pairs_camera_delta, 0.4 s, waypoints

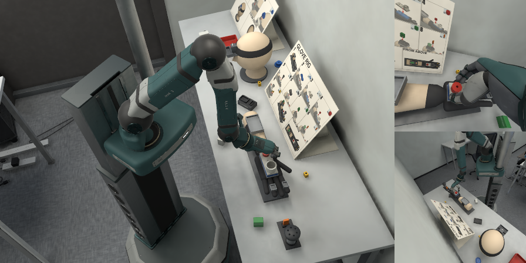R 264 80 1505, 23 35 91, 93 19 -31, 39, tips 16 20 124, 23 73 125, 7 73 125. Base. Camera 1383, -13 -62 -78

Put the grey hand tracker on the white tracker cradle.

position x=+5 y=+21 z=-69 rotation rx=-3.1 ry=+1.7 rz=+3.3 thumb thumb_x=+0 thumb_y=+0 thumb_z=+0 index index_x=+0 index_y=+0 index_z=-1 middle middle_x=+0 middle_y=+1 middle_z=-1 | base forward=+0 left=+0 turn_left=+0.0
